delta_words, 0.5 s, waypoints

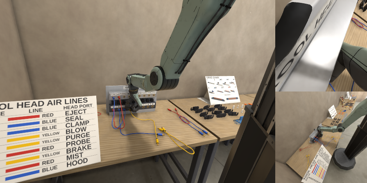R -38 448 843, -50 86 -4, 84 50 20, 0, tips 22 43 128, 25 68 130, 8 54 77, -13 51 68. Base. Camera 491, 2 32 95, 100 -6 0

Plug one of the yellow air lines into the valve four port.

R left 6 up 1 away 9 tipaway 0t503518490i504481488m500500499r500500499 B500500500
